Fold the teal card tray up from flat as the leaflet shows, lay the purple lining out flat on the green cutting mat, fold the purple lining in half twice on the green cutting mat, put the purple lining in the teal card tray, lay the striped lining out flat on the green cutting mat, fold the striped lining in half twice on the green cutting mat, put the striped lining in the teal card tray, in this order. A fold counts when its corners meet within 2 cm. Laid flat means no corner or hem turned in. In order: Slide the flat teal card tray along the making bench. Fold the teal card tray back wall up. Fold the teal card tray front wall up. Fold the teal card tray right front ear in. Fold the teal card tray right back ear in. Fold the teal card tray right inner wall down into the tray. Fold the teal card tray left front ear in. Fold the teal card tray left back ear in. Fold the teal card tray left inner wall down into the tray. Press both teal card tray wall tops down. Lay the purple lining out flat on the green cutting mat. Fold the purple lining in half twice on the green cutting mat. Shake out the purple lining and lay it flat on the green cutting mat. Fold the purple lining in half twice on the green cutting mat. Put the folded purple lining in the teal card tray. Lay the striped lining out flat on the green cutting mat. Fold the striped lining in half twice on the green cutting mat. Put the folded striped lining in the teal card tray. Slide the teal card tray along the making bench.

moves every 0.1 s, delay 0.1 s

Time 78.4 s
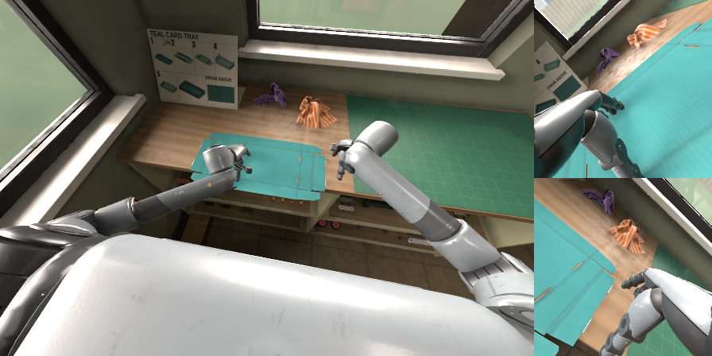C560 R567637340498599483517517597070t517487622i529604624m506544575r487540567e610597248 L477654351500600506479505402096t516521618i529394623m506390624r482393621e400602270 E510560

L516506485497501500500t500495502
L515507485t501494502m500511502
L513507487t501493502
L510506489497501500500t502493502
L507507492t503493503m500510502
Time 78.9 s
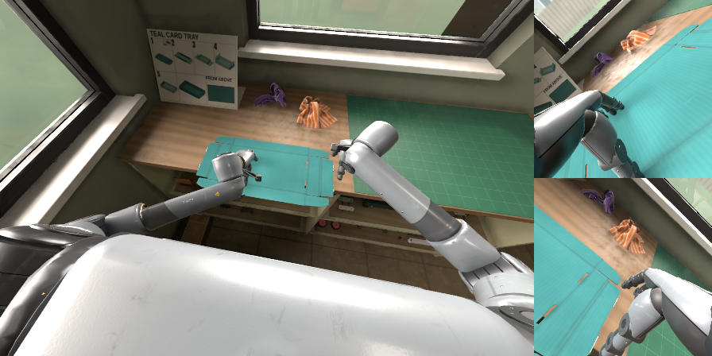C560 R567637340498599483517517597070t517487622i529604624m506544575r487540567e610597248 L484654345500600505478505403096t514516620i529394623m506393624r482393621e403605269 E510560

L505507494t504493503
Lt504493503
Lt505494502
Lt505494502m500508502
hold
Lt505494502m500508502
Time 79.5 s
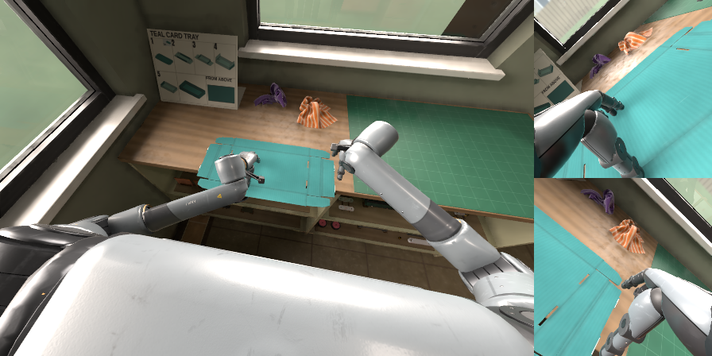C560 R567637340498599483517517597070t517487622i529604624m506544575r487540567e610597248 L485653343500600505477505403096t516512622i529394623m506394625r482393621e403605269 E510560

L501506498
Lm500507501
hold
hold
hold
hold
Lt504496501m500506501
hold
hold
Lt503496501
hold
Lm500505501
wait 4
Lt502497501m500505501
hold
hold
Lt502497500m500504501
Ri500502499 Lt502498500
Rt518512503i501509496m500500508r500500502
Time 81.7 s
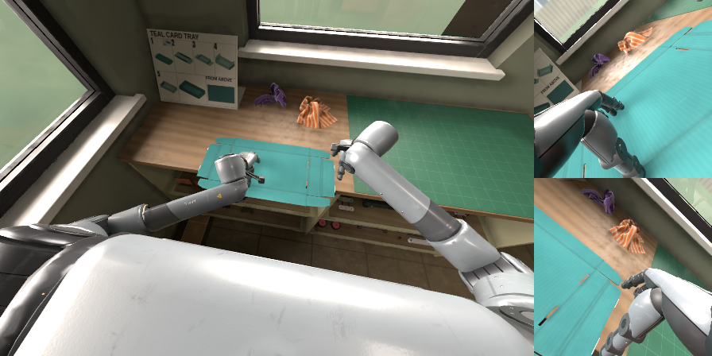C560 R567637340498599483517517597070t517487622i529604624m506544575r487540567e610597248 L485653343500600504477504403096t518511622i529394623m506394625r482393621e403605269 E510560

Rt549540497i502520490m500514534r500501518
Rt559570479i504533479m500559549r498530548
Rt537588459i504530478m500601522r494581543 Lt501497500
Rt495582455m500590495r491599512
Rt479551470m500550480r493572486 Lm500504501
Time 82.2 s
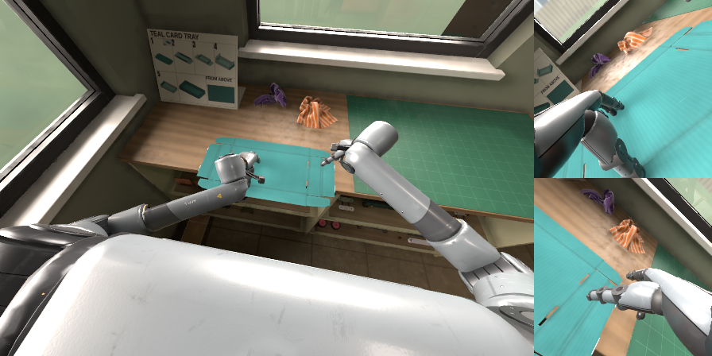C560 R567637340498599483517517597047t581551604i532632608m506598627r485568616e610597248 L485653343500600504477504403096t518511622i529394623m506393625r482393621e403605269 E510560

Rt482521488
Rt493505498i499494504m500499501r499505495 Lt501498501
Rt499500501i497472511m500479511r501490506
Rt503497502i495453505m500455511r503467512
Rt503496503i496455496m500449503r505452506 L500506499
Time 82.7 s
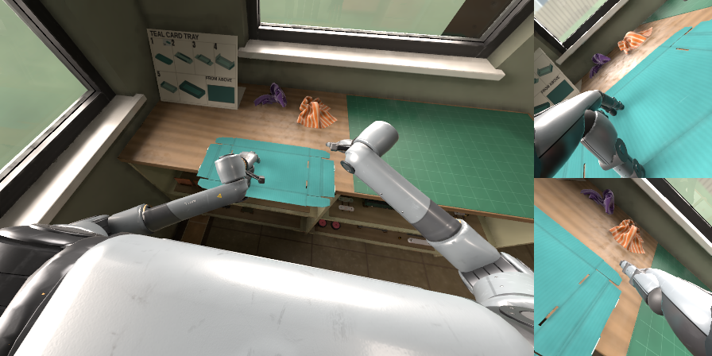C560 R567637340498599483517517597017t562601575i532628611m506641612r479636604e610597248 L485653343500600504477504403096t518511621i529394623m506393624r482393621e403605269 E510560

Rm500463494r504454496
Rt502497502m500482494 Lm500503502
Ri500496497r501489495
Rm500496498
Rt501499501 Lm500503501
